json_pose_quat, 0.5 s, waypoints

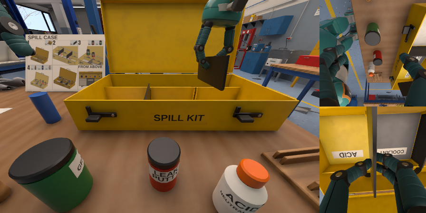R 531 -143 1020, 1 5 -100, -1 100 5, 0, tips 0 -8 143, 12 8 146, -12 7 146. L 289 179 1069, -2 -26 -97, 100 -9 0, 104, tips 0 62 145, 12 -60 146, -12 -60 146. Base. Head 0 30. Camera 199 0 1066, 87 0 -50, 0 -100 0
{"right": {"position": [0.531, -0.143, 1.020], "rotation": [0.003, -0.002, 1.000, 0.027], "gripper": 0.000, "thumb": [0.000, -0.008, 0.143], "index": [0.012, 0.008, 0.146], "middle": [-0.012, 0.007, 0.146]}, "left": {"position": [0.289, 0.179, 1.069], "rotation": [0.088, 0.730, 0.670, -0.096], "gripper": 0.104, "thumb": [0.000, 0.062, 0.145], "index": [0.012, -0.060, 0.146], "middle": [-0.012, -0.060, 0.146]}, "base": [0.000, 0.000, 0.000], "head": [0.000, 0.523]}

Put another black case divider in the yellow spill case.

{"right": {"position": [0.541, -0.149, 1.018], "rotation": [0.036, -0.007, 0.998, 0.058], "thumb": [0.000, 0.018, 0.128], "index": [0.012, -0.015, 0.134], "middle": [-0.012, -0.016, 0.133]}, "left": {"position": [0.289, 0.179, 1.068], "rotation": [0.087, 0.730, 0.670, -0.097], "gripper": 0.105}}
